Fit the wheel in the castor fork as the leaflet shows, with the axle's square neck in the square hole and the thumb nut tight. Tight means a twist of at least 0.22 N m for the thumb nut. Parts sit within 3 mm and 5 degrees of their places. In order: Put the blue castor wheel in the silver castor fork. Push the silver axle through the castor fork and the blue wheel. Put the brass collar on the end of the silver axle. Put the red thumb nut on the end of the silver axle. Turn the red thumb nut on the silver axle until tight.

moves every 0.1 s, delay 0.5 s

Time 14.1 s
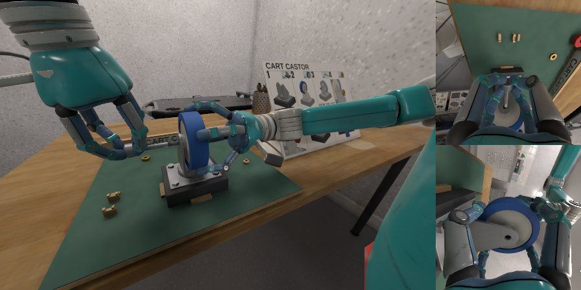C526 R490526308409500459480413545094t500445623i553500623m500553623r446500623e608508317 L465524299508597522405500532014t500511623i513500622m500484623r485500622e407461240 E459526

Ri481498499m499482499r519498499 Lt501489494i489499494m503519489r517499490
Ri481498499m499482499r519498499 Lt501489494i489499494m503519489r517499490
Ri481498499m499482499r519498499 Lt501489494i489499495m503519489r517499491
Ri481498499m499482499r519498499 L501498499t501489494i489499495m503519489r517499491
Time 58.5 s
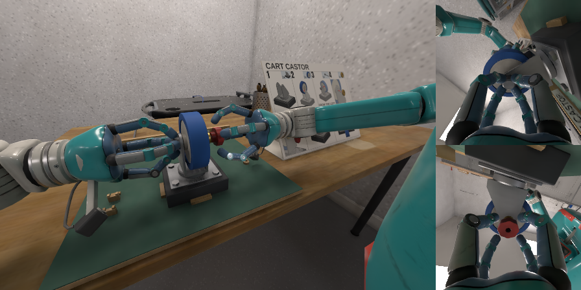C526 R500526314409500459537461416046t500470623i529500623m500530623r470500623e615507310 L479526304591500540508598482016t500515623i514500623m500486623r485500623e408526214 E459526

R501499500548500521500 Lt501487493i486499493m506517490r515498492
R501499500548500521500 Lt501487493i486499493m506517491r515498492
R500498499547500521500t500504500i495500500m500496500r504500500 Lt501487493i486499493m506517491r515498492
R500498499547500521500t500505500r505500500 Lt501487493i486499493m506517491r515498492
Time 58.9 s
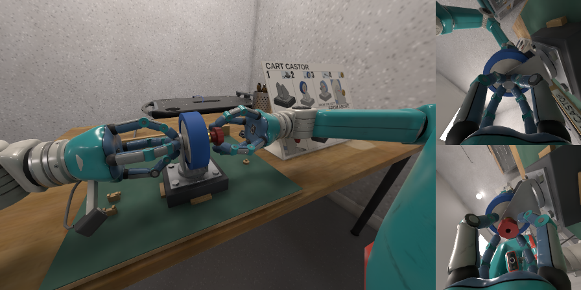C526 R500526314409500459538538415046t500470623i529500623m500530623r470500623e614517303 L479526304591500540508598482016t500515623i514500623m500486623r485500623e408526214 E459526

R500498499545500520500t500505500i495500500m500495500r505500500e489516487 Lt501487493i486499493m506517491r515498492
R500498500528500512500t500505500i494500500m500495500r505500500 Lt501487493i486499493m506517491r515498492
Rt500505500i495500500m500495500r505500500 Lt501487493i486499493m506517491r515498492
R501498499501500501500t500503500i494500500m500495500r505500500 Lt501487493i486499493m506517491r515498492
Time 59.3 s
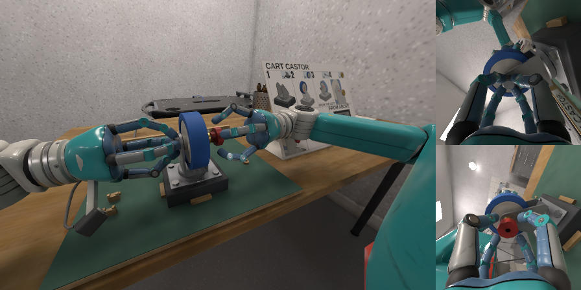C526 R501526314408501460516593466046t500470623i529500623m500530623r470500623e610528295 L480526304591500540508598482016t500515623i514500623m500486623r485500623e408526214 E459526

Rt500502499i497500499m500499499r503500499 Lt501487493i486499493m506517491r515498492
Rt500508497i488500495m500490496r512500495 Lt501487493i486499493m506517491r515498492
R500499500497500498500t500514493i480500489m500481490r520500489 Lt501487493i486499493m506518490r516498492
R500499500480500491500t500518491i475500486m500476487r525500486 Lt501487493i486499493m506518490r516498492
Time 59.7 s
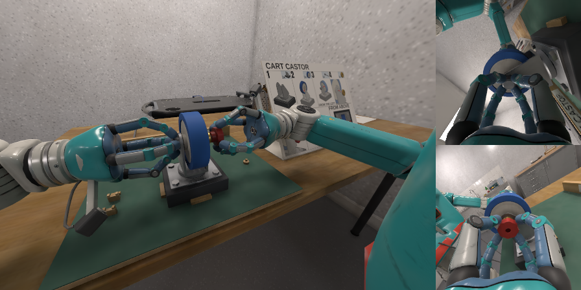C526 R500526314408500460490596524035t500476623i524500623m500525623r475500623e605534290 L479526304591500540508598482016t500515623i514500623m500486623r485500623e408526214 E459526

R500498500462500483500m500477488r524500487 Lt501487493i486499493m506517491r515498492
R501498500453500480500t500516492 Lt501487493i486499493m506517491r516498492
R501498500452500479500 Lt501487493i486499493m506517491r516498492
R501498500452500479500 Lt501487493i486499493m506518490r516498492
